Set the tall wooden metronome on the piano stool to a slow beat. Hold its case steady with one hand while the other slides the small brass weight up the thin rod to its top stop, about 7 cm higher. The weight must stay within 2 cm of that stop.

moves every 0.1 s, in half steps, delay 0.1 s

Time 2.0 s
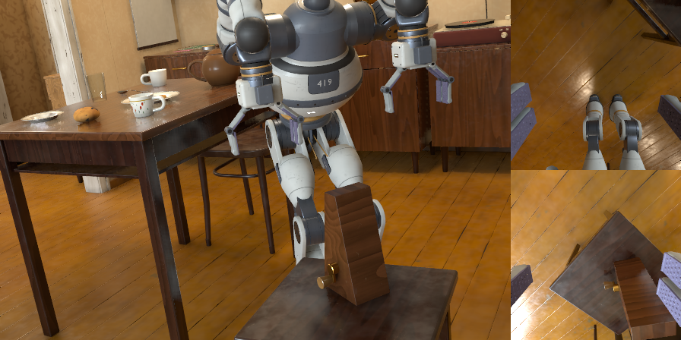C516 R497576547500600500597500524120e491479602 L582571574500600500403500476120e601479629

hold
R503500500501504496500 L499500496499502501500
R504502499503512492500 L494498491494506503500
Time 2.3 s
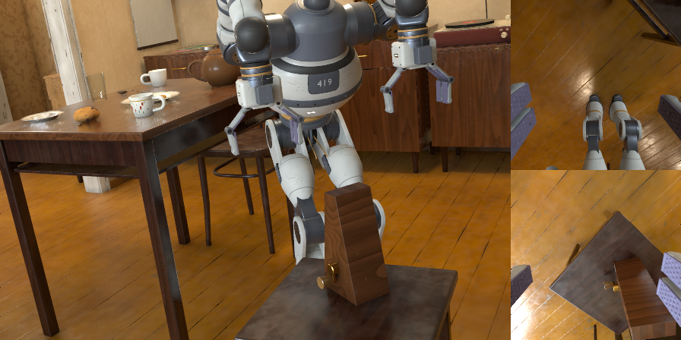C516 R497576547501600500597499523120e491479601 L582571574500600500403499476120e601479629

R510504499506524480500 L489494483486512505500
R516506496509538466500 L483492471479518510496
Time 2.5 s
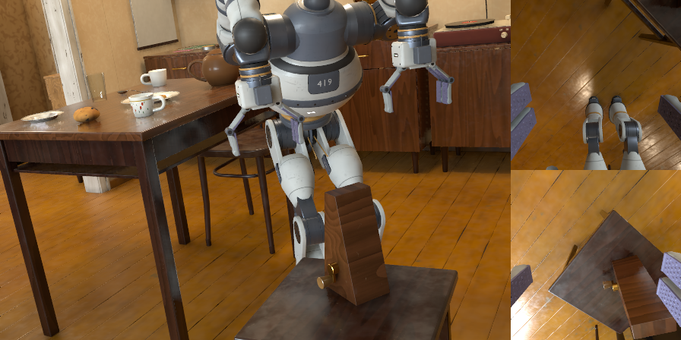C516 R498577547507600502599493516120e488480601 L581571572498600495402497480120e602478630

R520506495509548458500 L479490464476524512500
R521506493511552456500 L478488460473526512500
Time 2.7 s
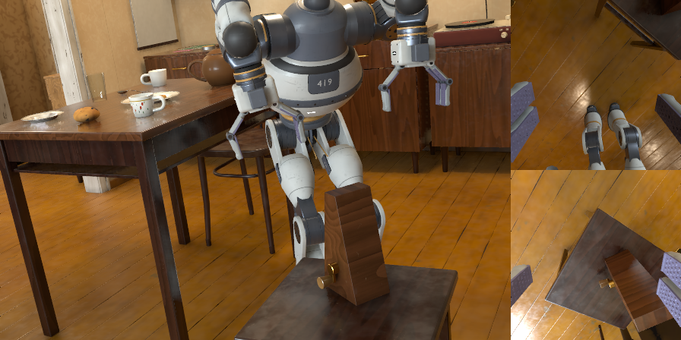C516 R500578546522598503598478498120e482482599 L579570569493599487401491489116e604478630

R523506495512552455500 L478488463473526512500
R521506493511552453500 L478488463472524514496
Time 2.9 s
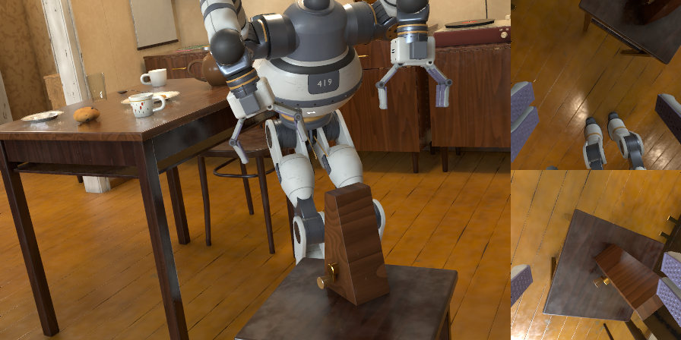C516 R503578546537593501591464480120e475484599 L577569565487597479401487499116e606478631

R521506493511552453500 L477490461472524514500
R521504493511552453500 L477488461472526514500
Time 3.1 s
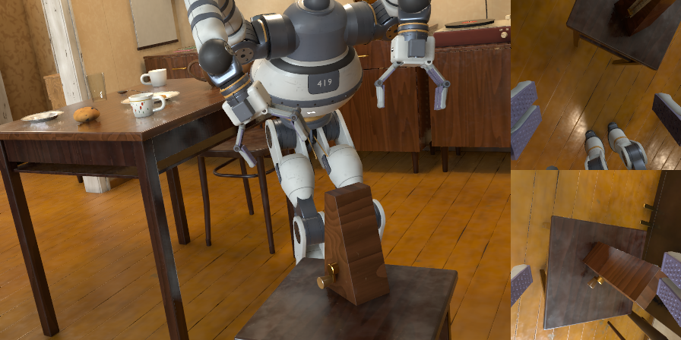C516 R505579545551586497579451462120e467487599 L575567561480594471402482509112e610479631

R521504493511550456500 L478488463473526512500
R520506492511550456500 L478488463472524514496
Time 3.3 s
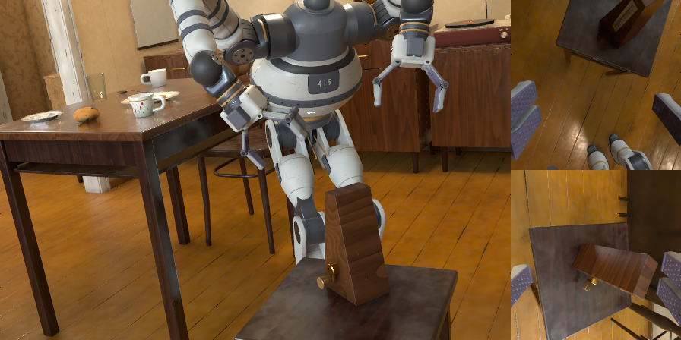C516 R507579544563577489562442447120e460490600 L572566557473589464404480520112e613481630

R520506492512552455500 L479488462472524514500
R520504492511552453500 L478488463472526514500
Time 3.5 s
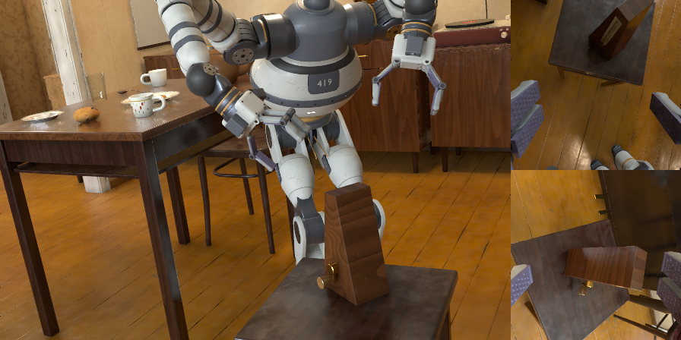C516 R509580543571567480541437435120e452495601 L570565553466584458408478531108e617484629

R520504492509552455500 L478488463473526512500
R518506493511552453500 L478490463472526514496
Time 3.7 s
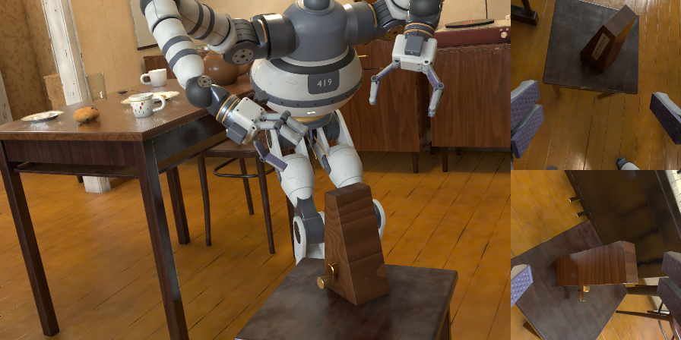C516 R512580542577556469519434427120e443502603 L568564549458578454412478542108e622488628

R513504496509542463500 L481490469479520512500
R506500497506526477500 L489494480486512508500
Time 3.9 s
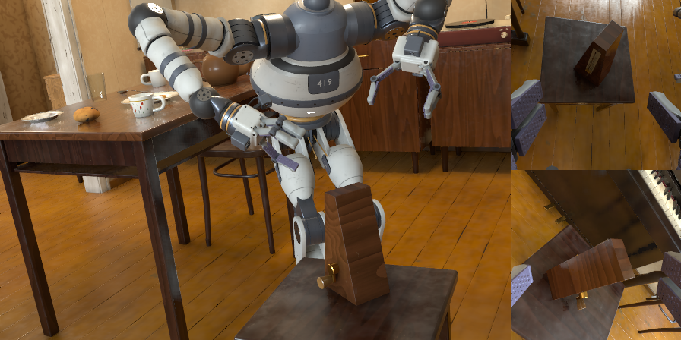C516 R513581542578547458497436423120e435512607 L565563546451572451417478551104e626493626

R504498499503516486500 L495496489491506506500
R504500499500512489500 L496498493493506504500
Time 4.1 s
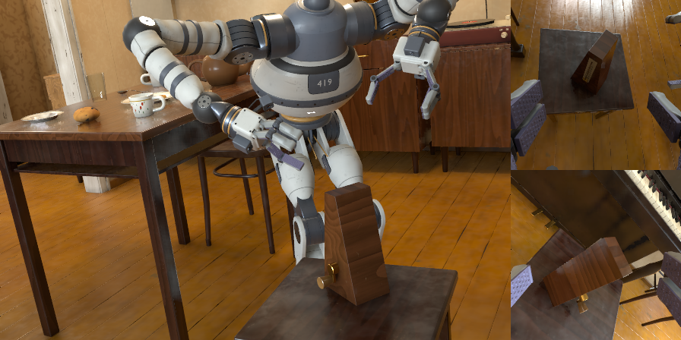C516 R514581542578544454489438422120e432517609 L565562544449570450418478553104e627495626

R504502499502512490500 L496498493493506504500
R504502499503512489500 L496498490494506503500
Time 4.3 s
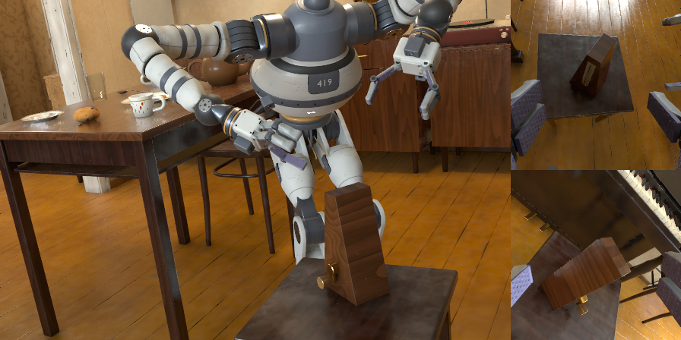C516 R514581541577541451484439423120e430521610 L564562544447568450420479556104e628497626

R506500500503512489500 L494498491494504503500
R507502499500510489500 L494498491494504503500
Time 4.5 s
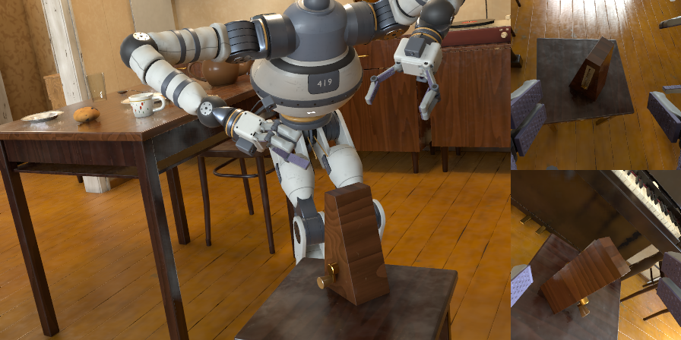C516 R515581541576539448478440423120e428526612 L564562542445567449421479558104e629499625

R503500500502510490500 L494498494493506504500
R496500499502508493500 L497498494
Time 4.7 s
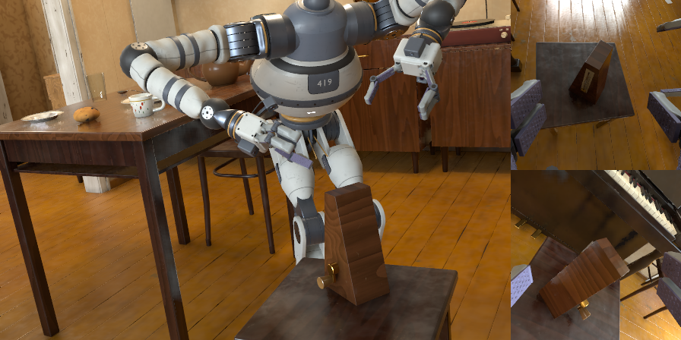C516 R516581541576537446473442423120e427532614 L563562542444565449422479560104e630501625

hold
hold
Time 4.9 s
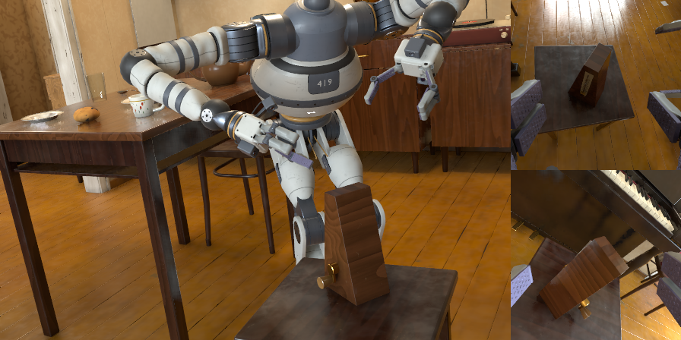C516 R515581541575536445471442423120e426534615 L563561541443564449423479560104e630501624

Re501496496
Re504484493
Re507472487
Re510462482
Re504480490
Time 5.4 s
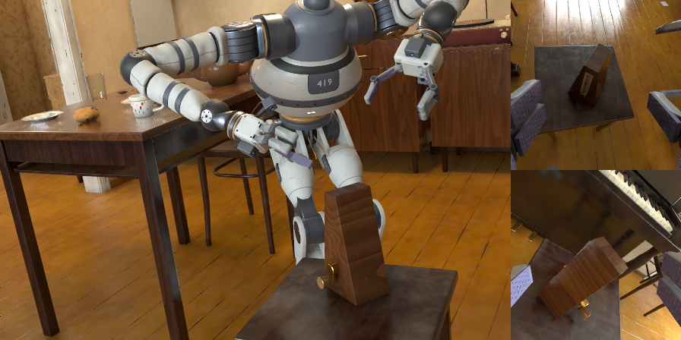C516 R515581541575535445471442424120e426534615 L563561541443564449423479560104e630501624

R501500501500502500500e519434471 L500500500500500500503e501500501
R506500500502510490500e526430464 L494498491494506503500e507520496
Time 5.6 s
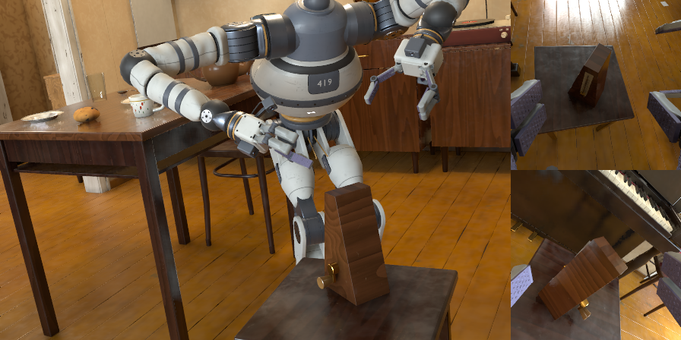C516 R517581542577535446472443423120e427532613 L563561541443564449423479560104e630502625

R499498487505528482500 L489494483489512505500e514542492
R497506486507538476500 L486494477483516508496
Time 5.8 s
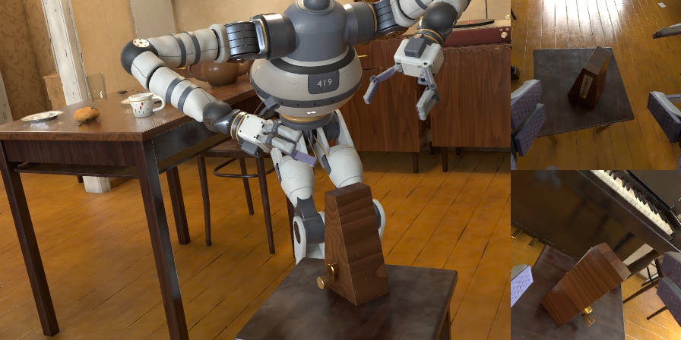C516 R516581541574531440461446425120e430525610 L562561540440561449426480564104e631505624

R511508492509540469500 L482490473479518510500
R514508492510546462500 L481490469474522511492
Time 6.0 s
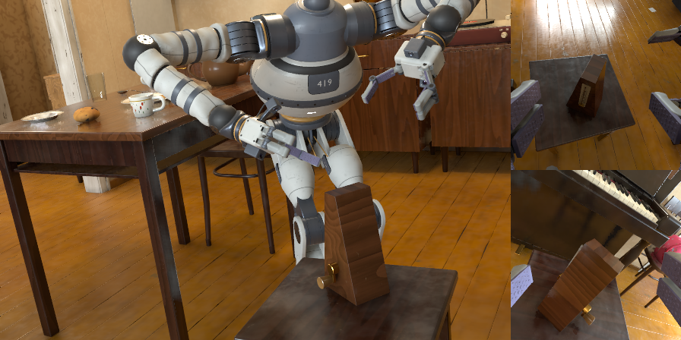C516 R517581540568525431446453430120e432525607 L560560537435556449431483570107e633512622

R514508492512550458500 L479488464473524512500
R516508493512552455500 L479488464472526514492
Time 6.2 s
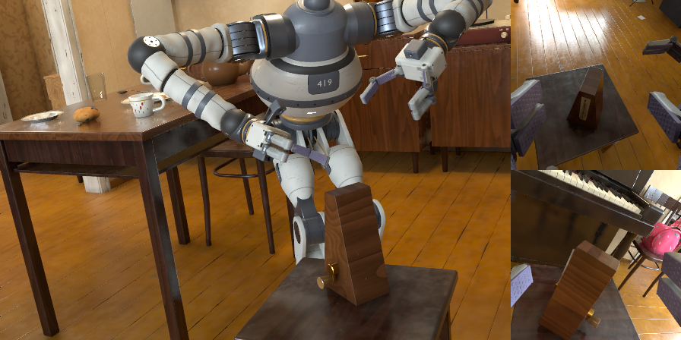C516 R518582539558519421428465439120e437527602 L558559534428549450438487577099e633521620

R516506493512552455500 L478488463473526515500
R516506493511552456500 L479488464473524515500
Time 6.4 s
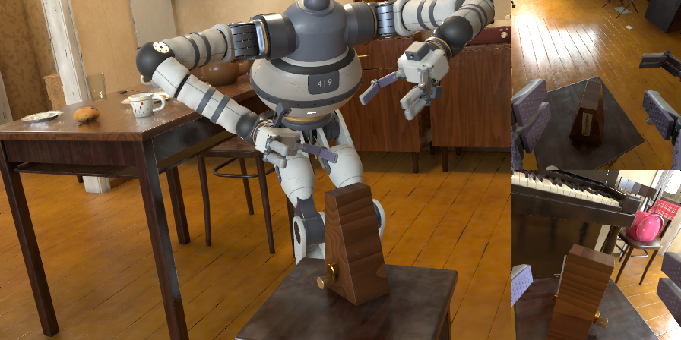C516 R520583538545515412414480453120e443531597 L556557530421541453446492584096e630530618

R514506495509542463500 L481490471476520512500
R511504497506528475500 L488494481483512508500
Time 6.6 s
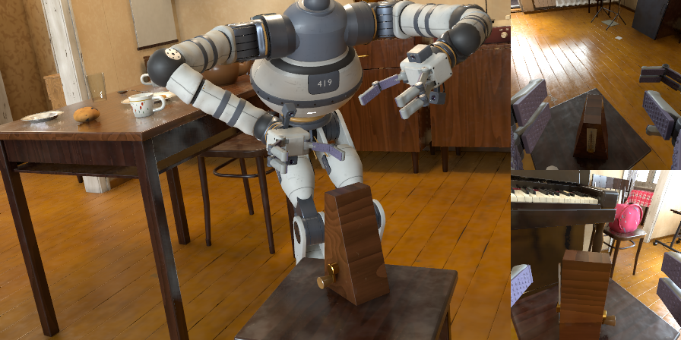C516 R521584538532513406406493467120e449535593 L554556527416533457453498588096e624535615

R507500499503516486500 L493496490491506506500
R503498500500506494500
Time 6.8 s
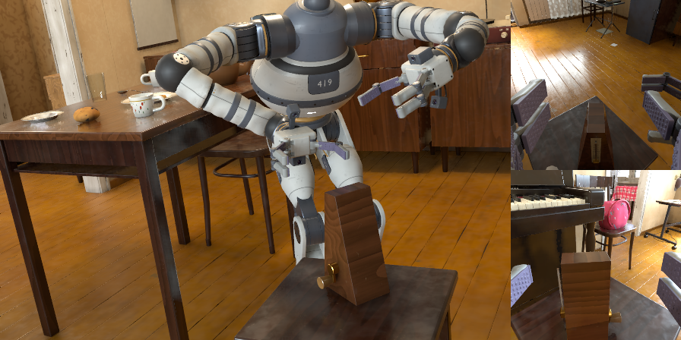C516 R522584537527513404404499473120e452537592 L553556526414530458456500590096e622537615

L499500499
hold
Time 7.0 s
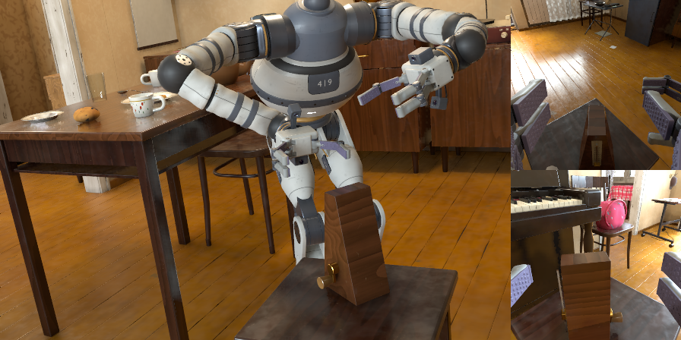C516 R522584538526512404404500474120e452537591 L553556525414529458456500590096e622537614

hold
R500506500 L500506500
R500518500e503512497 L500518500e504508499
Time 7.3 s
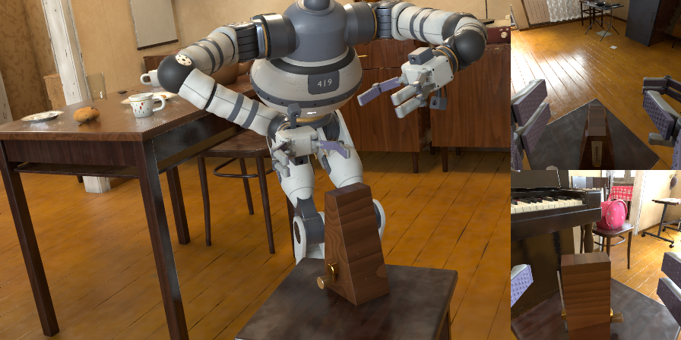C516 R522584538526512404404500474120e452538591 L553556525414529458456500590096e622538614

R501530501e503524494 L500532500e509518497
R501540501503500500500e502536493 L500542500e510528496
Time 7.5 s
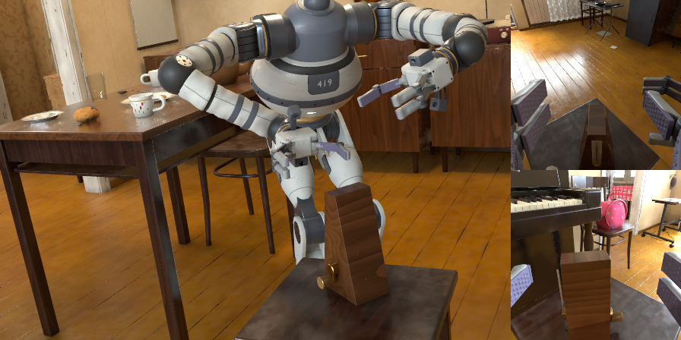C516 R522586538526512404404500473120e452540591 L553559525414530458456500590096e622539614

R500548500e504542493 L500546500e510534496
R499556499500500500500e506548492 L500556500e507542496
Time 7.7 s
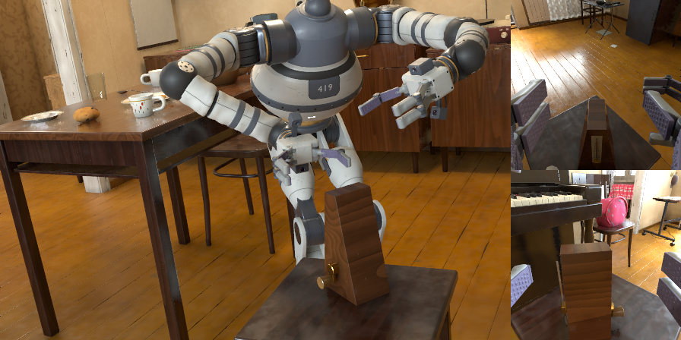C516 R522591538526514404404500474120e453544590 L553563525414530458456500590096e623543614

R500550500e506548492 L500550500e507540496
R500544500e503544494 L500544500501500501500e507536496
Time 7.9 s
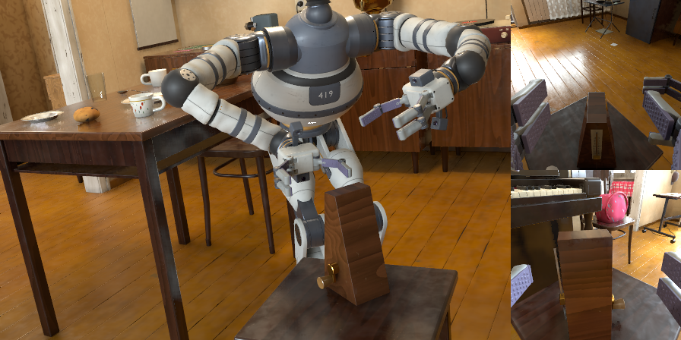C516 R522597538526513404404500473120e453549589 L553569525414530458456500590096e624547613

R500542500e503542494 L500542500e507536496
R500540500e500540494 L501540499e507536496
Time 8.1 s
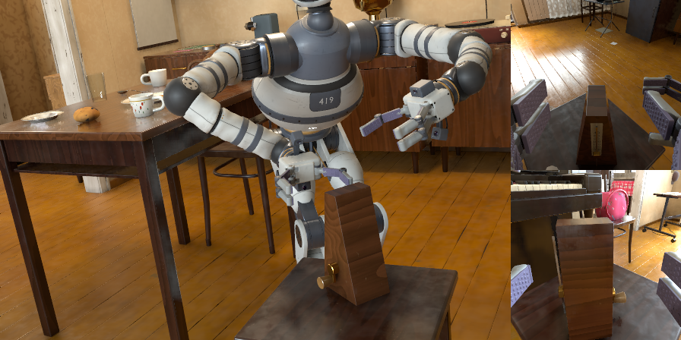C516 R522601538526513404404500473120e453554589 L553574525414529458456499590096e625551613

R500542500e502542493 L501540499e507536496
R500544500e502544493 L500542500e509538494
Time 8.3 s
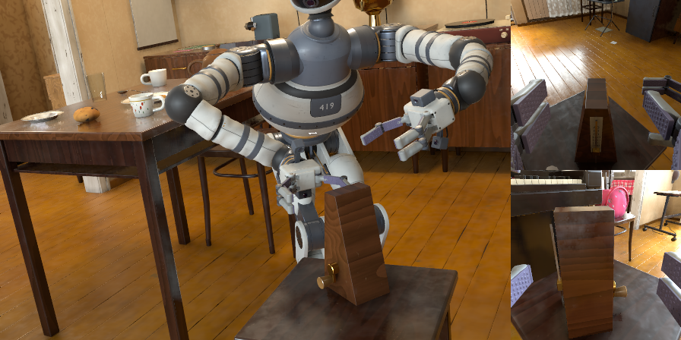C516 R522606538526513404404500473120e453558588 L553578525414529458456499590096e626555613

R501544499e502546493 L499544501e510540496
R501542499e502544493 L500544500e510538496
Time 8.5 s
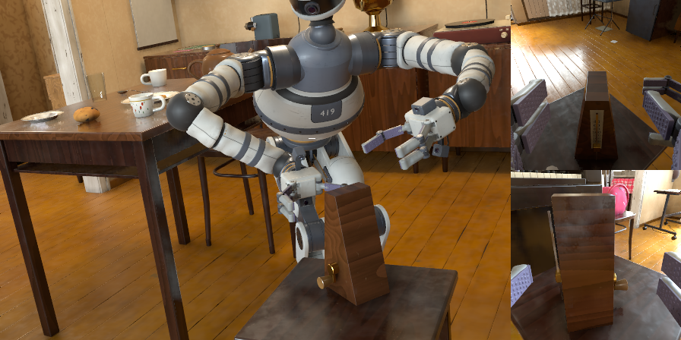C516 R522611538526513404404500473120e454563587 L553583525414529458456499590096e627559612

R500540500e499542493 L500540500e510536496
R500542500e499544493 L501540499e511538495
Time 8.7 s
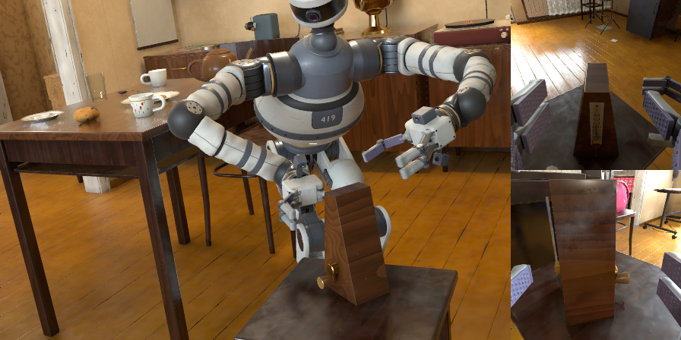C516 R522615537526513404404500473120e454567587 L553587525414529458456499590096e628563612

R500544500e500546492 L500542500e511540495
R500540500e500546492 L500542500e511538495
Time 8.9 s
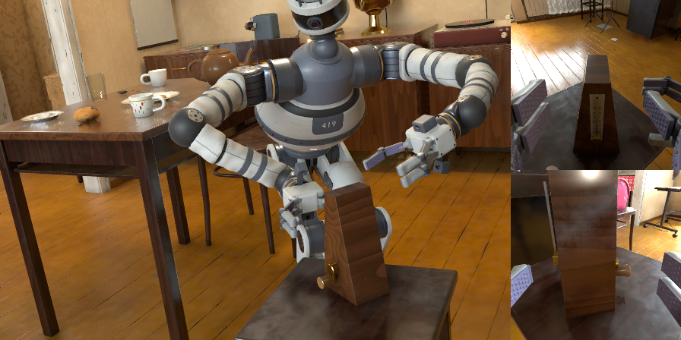C516 R522619538526513404404500473120e453572586 L553592525414529458456499590096e629567611

R500540500e500544492 L500540500e513536493
R500538500e497546491 L501538499499500499500e513536493
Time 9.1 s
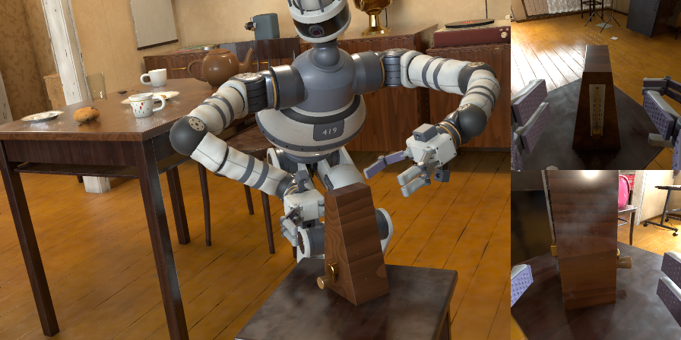C516 R522623538526513404404500473120e453576585 L553596525414529458456499590096e630571611

R499532499e494542491 L500532500e516532493
R499518499497500500500e496530493 L499518501e513522496
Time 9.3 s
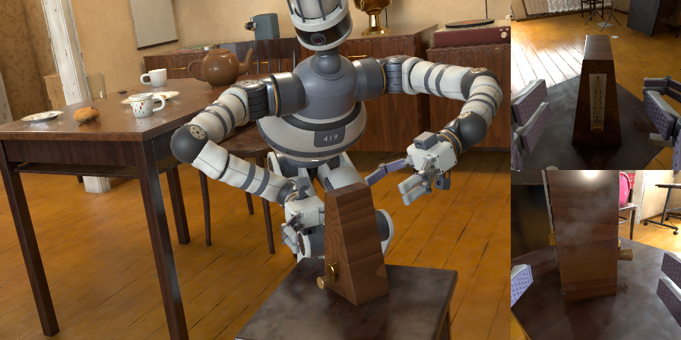C516 R522628538526513404404500473120e453581584 L553600525414530458456500590096e632574610

R500506500e499514496 L499506501e507508499
L499496501e503498503
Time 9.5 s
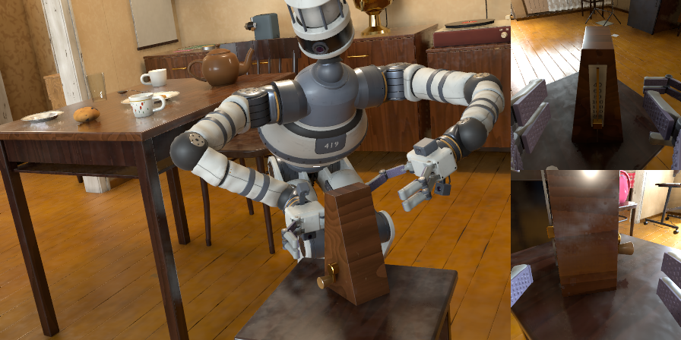C516 R522629537526512404404500473120e452582584 L553601525414530457455500590096e633575610

hold
hold
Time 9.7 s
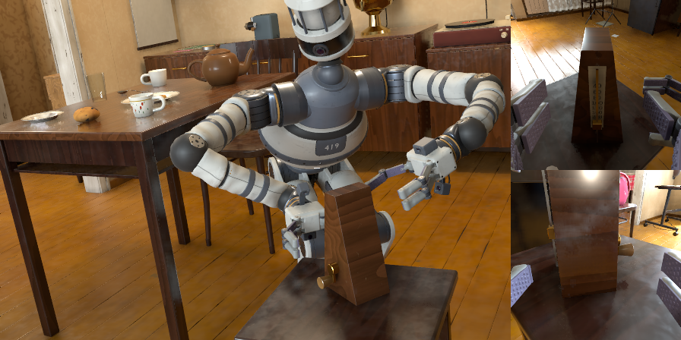C516 R522628538526512404404500473120e452582584 L553600525414530457456500590096e633575610

hold
R503506492 L485498493500500500496
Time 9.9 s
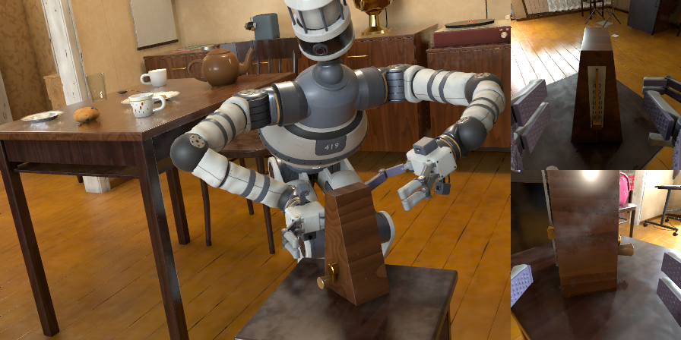C516 R522629538526512404404500473120e453582584 L553601525414530458456500590096e633575610

R507510482 L466494483499500501487
R510514470 L444494471
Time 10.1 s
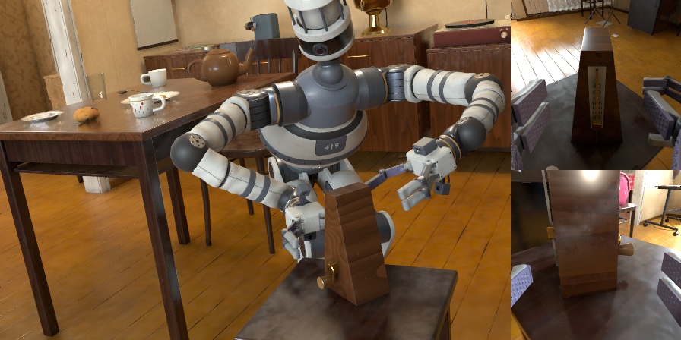C516 R522629536526512404404500473120e454583583 L551600525414529458456500590096e630575608

R512514461 L431496466500500500482
R513512456501500499500 L434496469
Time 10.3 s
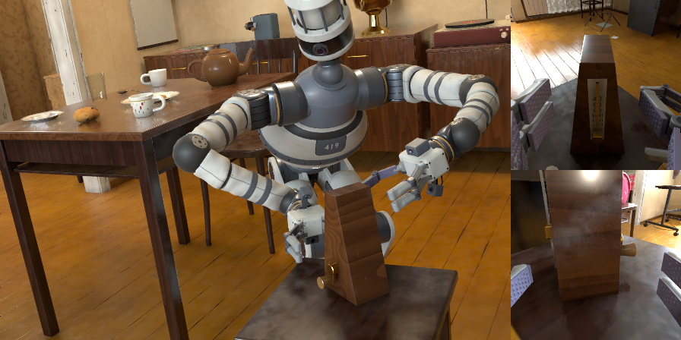C516 R524631533526512404404500473120e455583582 L545600521414529458456500590080e622575605

R513508456 L447498474
R510504462 L465500481
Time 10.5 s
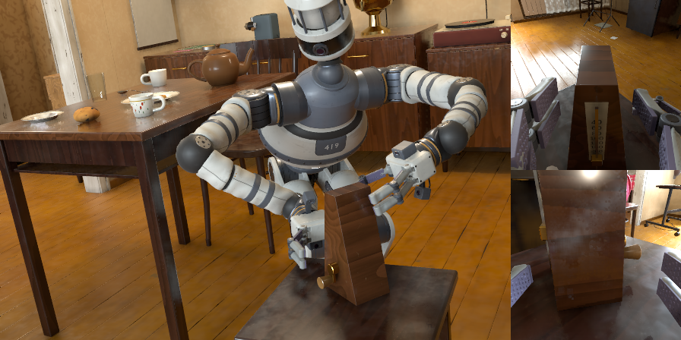C516 R525632528526512404404500474120e457583581 L538599518414529458456500590077e615575602

R508502468 L478500488499498501467
R505500479 L492500494
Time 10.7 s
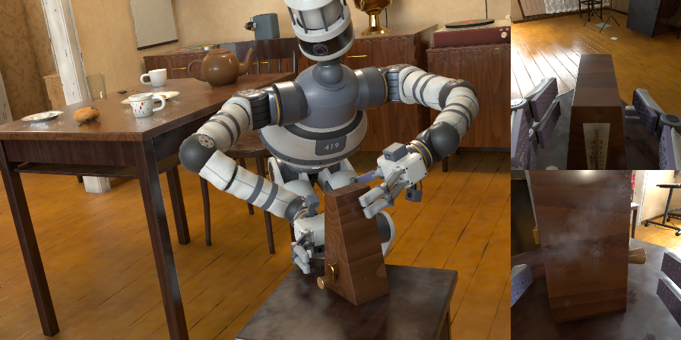C516 R526632524526512404404501474120e459583580 L535599517414529458456500590074e612576602

R503500489
R501500496 L499502499
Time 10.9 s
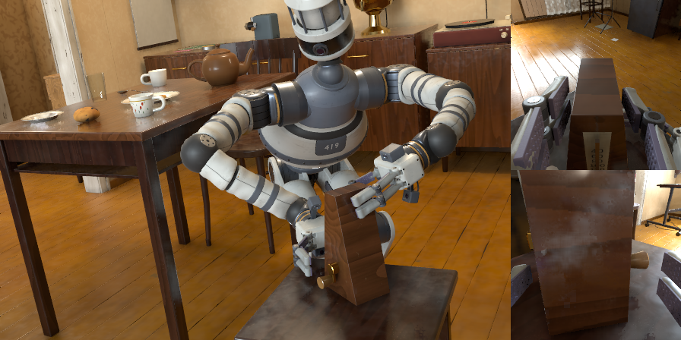C516 R527632522526512404404501474120e459583580 L534599516414528458456500590050e612576602

L499502499
hold
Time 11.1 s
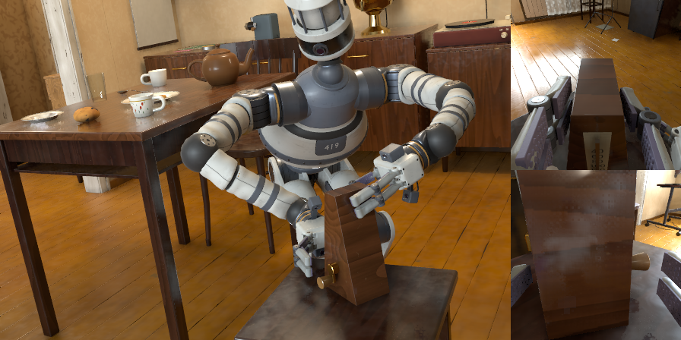C516 R527632522526512404404500474120e459583580 L534599516414528457456500590050e612576602

L500502500501500499490
hold
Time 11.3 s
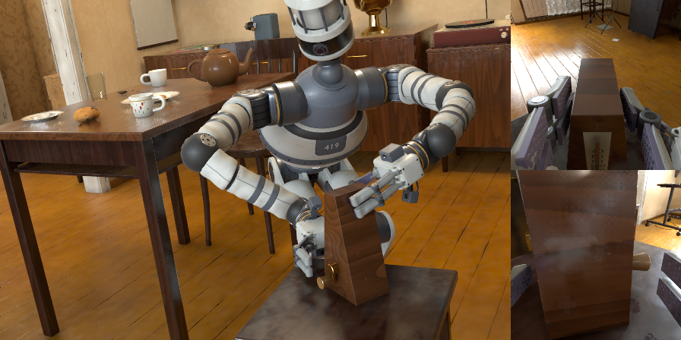C516 R527632522526512404404500474120e459582580 L534599516414529458456500590050e612575602

L499502499500500500500
hold
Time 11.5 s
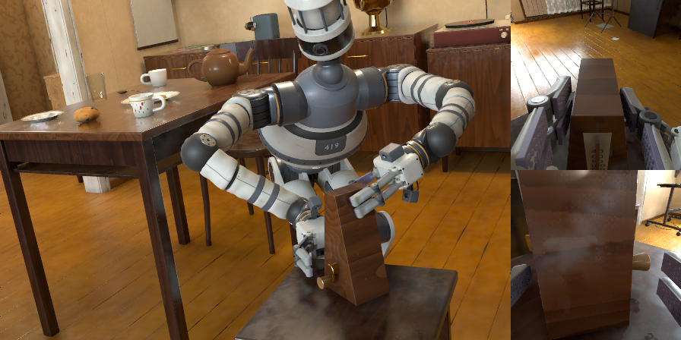C516 R527632522526512404404500474120e459582580 L534599516414529458456500590050e612575602

hold
hold
R502502487
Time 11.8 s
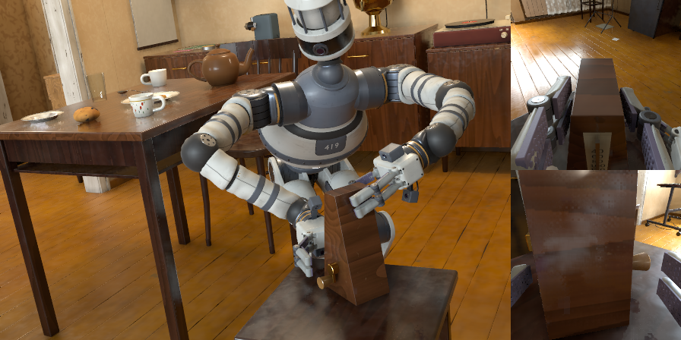C516 R527632522526512404404500474120e459582580 L534599516414529458456500590050e612575602

R502500476
R502500476
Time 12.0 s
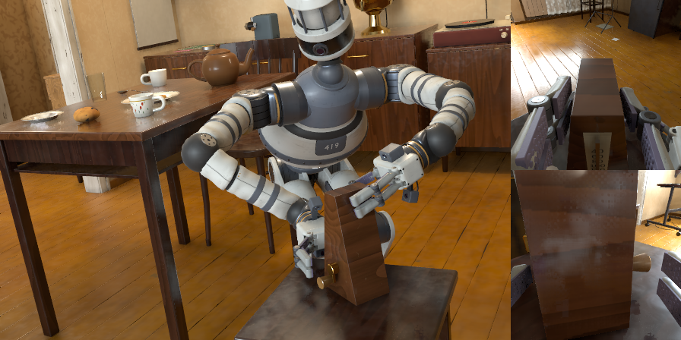C516 R527632520526512404404500474120e460582580 L534599516414529458456500590050e612575602

R503496483
R503492492
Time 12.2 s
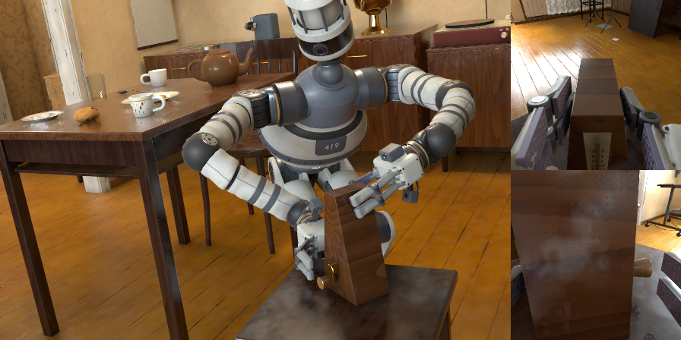C516 R527632518526512404404500474120e460582580 L534599516414529457456500590050e612575602

R501486496
R500482500
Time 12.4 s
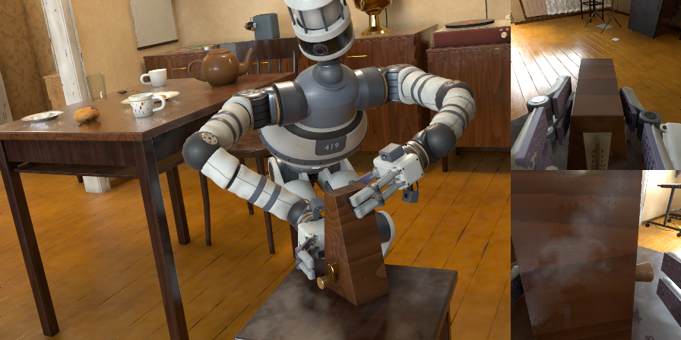C516 R527630517526512404404500473120e460581580 L534599516414529458456500590050e612575602

R500478500
R500466500499500501500
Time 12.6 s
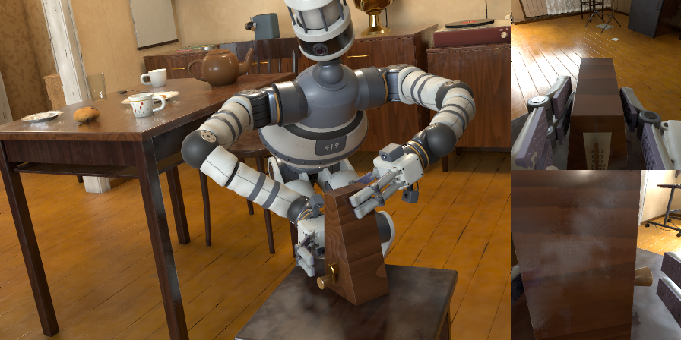C516 R527628518526512404404500474120e459580580 L534599516414529458456500590050e612575602

R499458499
R500454500
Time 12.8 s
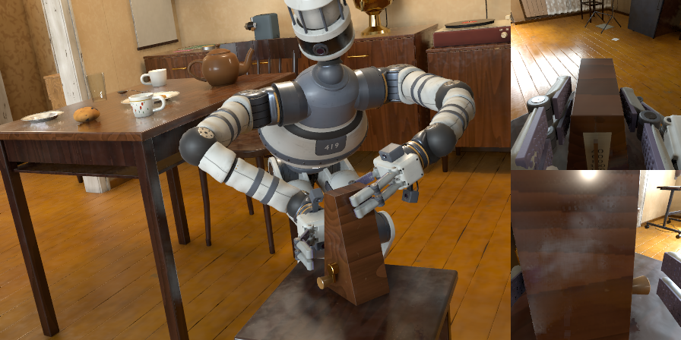C516 R527624518526512404404499473120e458577580 L534599516414529458456500590050e612575602

R500454500
R501458499e483484508
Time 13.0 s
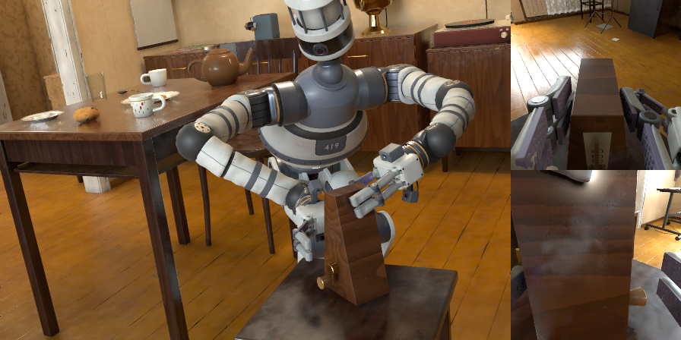C516 R527619518526512404404499474120e457574581 L534599516414529458456500590050e612576602

R501464499e473518515
R501476499e469544519
